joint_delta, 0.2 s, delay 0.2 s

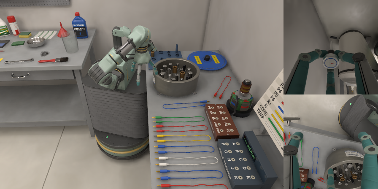R joints 166 50 -118 97 -111 162 66, 290 -317 1034, 0 0 -100, 0 100 0, 142, tips 0 -82 147, 71 41 147, -71 41 147. L joints 6 79 -53 79 -123 78 -81, 156 637 367, -41 9 -91, 44 -85 -29, 17, tips 0 18 144, 15 -8 144, -13 -8 143. Torso joints 55. Base. Camera 576 -1293 1707, -23 75 -63, 96 27 -2

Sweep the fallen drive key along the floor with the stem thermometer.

Ri500500500 L483439491426493449497486t501497499i495503498m501501500 B500500500
